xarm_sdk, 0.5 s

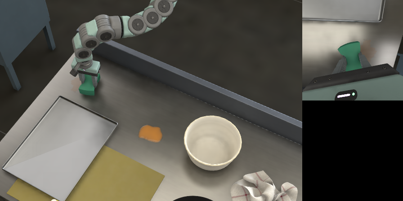R 545 -213 20, 0 0 -100, 26 -97 0, 42. Base. Camera 1470 646 1729, -48 -28 -83, -49 87 -1
arm.set_servo_cartesian([544.8, -213.1, 20.4, 179.8, 0.3, 14.8])
arm.set_gripper_position(326)
base.move(0.0, 0.0, 0.0)

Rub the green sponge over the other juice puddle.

arm.set_servo_cartesian([564.2, -279.1, 21.0, 180.0, 0.1, 14.9])
arm.set_gripper_position(311)
base.move(0.1, 0.0, 0.0)
